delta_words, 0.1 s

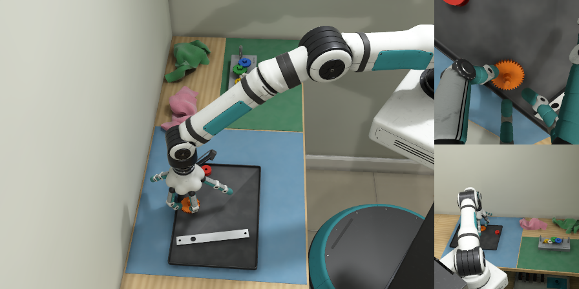R -118 1263 829, 0 100 0, -22 0 -98, 46, tips 0 -31 147, 113 -36 129, 18 25 146, -18 25 147, -113 -37 129. Camera 1307, -2 78 63, 100 3 0

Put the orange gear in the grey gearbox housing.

R right 1 down 2 tipaway 0 close 1i500499500m500500500r500500500l500500500
